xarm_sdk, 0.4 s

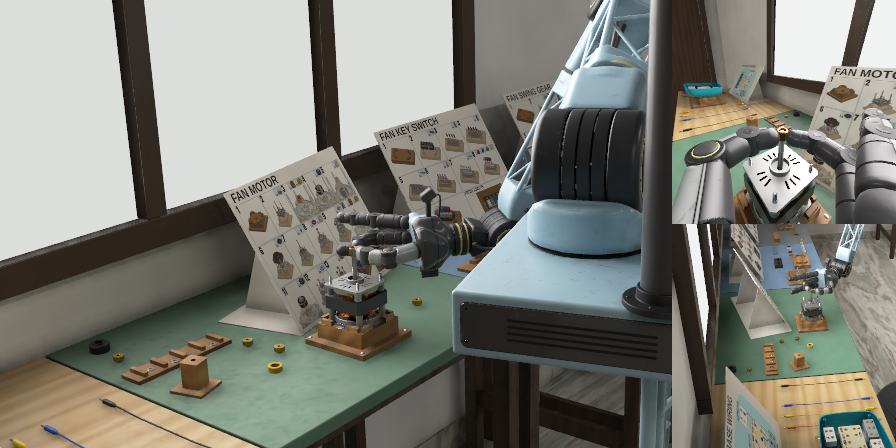R 529 -271 973, 83 56 0, 56 -83 0, 7, tips 0 -18 158, 30 108 170, 0 12 160, -30 94 176. Base. Camera -184 1257 1524, 42 -86 -29, -90 -42 -6
arm.set_servo_cartesian([528.8, -270.7, 972.5, 108.8, -89.8, 105.3])
arm.set_gripper_position(37)
arm.move_thumb(0.0, -17.6, 158.4)
arm.move_index(30.3, 107.7, 170.5)
arm.move_middle(0.0, 12.3, 160.2)
arm.move_ring(-30.3, 94.1, 176.5)
base.move(0.0, 0.0, 0.0)

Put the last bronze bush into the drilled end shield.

arm.set_servo_cartesian([528.8, -270.8, 966.8, 115.4, -89.8, 98.7])
arm.set_gripper_position(0)
arm.move_thumb(0.0, -12.6, 155.8)
arm.move_index(30.3, 108.2, 169.6)
arm.move_middle(0.0, 3.1, 154.9)
arm.move_ring(-30.3, 94.6, 176.0)
base.move(0.2, 0.0, 0.0)
